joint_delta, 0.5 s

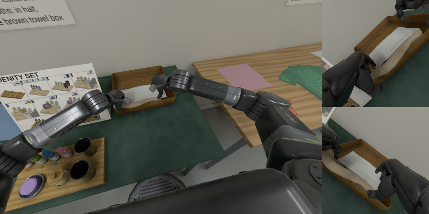R joints 59 40 -68 109 33 -61 58, 525 -86 128, 17 18 -97, 95 24 21, 37, tips 15 11 124, 15 83 125, 6 44 74, -10 40 66, -21 39 60. L joints 53 38 -67 109 29 -68 57, 504 98 80, 9 -9 -99, -98 19 -11, 38, tips 15 -10 124, 15 -83 125, 7 -43 74, -10 -40 66, -21 -39 60. Torso joints 333. Base. Head -12 52. Camera 73 -16 596, 59 -13 -80, -21 -98 0

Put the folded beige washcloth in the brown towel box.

R500500500500500500500499t500500500i500500500m500500500l500500500 L500500500500500500500487t500493500i500510500m500500499r500500499l499500499
